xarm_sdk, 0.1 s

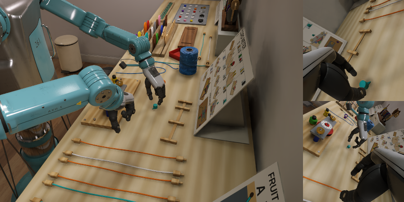R 390 -340 152, 0 0 -100, 62 79 0, 25, tips 15 19 124, 15 75 125, 7 43 74. L 534 -94 41, 0 0 -100, -55 83 0, 19, tips 15 -23 124, 15 -70 125, 6 -44 74. Base. Camera 376 -909 643, 14 79 -59, 98 -18 -1
right.set_servo_cartesian([389.5, -340.2, 152.5, 179.9, -0.3, 141.9])
right.set_gripper_position(221)
right.move_thumb(15.2, 19.0, 124.2)
right.move_index(15.3, 74.8, 125.2)
right.move_middle(6.6, 43.1, 74.4)
left.set_servo_cartesian([533.6, -93.8, 41.4, -180.0, 0.2, -146.4])
left.set_gripper_position(166)
left.move_thumb(15.2, -23.3, 124.1)
left.move_index(15.4, -70.4, 125.3)
left.move_middle(5.8, -43.8, 74.1)
base.move(0.0, 0.0, 0.0)

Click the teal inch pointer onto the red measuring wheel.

right.set_gripper_position(219)
right.move_thumb(15.1, 18.9, 124.2)
right.move_index(15.4, 74.2, 125.2)
right.move_middle(6.6, 43.1, 74.5)
left.set_servo_cartesian([533.6, -93.9, 39.4, -179.9, 0.2, -146.4])
left.set_gripper_position(131)
left.move_thumb(15.2, -26.3, 124.1)
left.move_index(15.4, -67.4, 125.3)
left.move_middle(5.7, -43.8, 74.3)
base.move(-0.2, 0.0, 0.0)
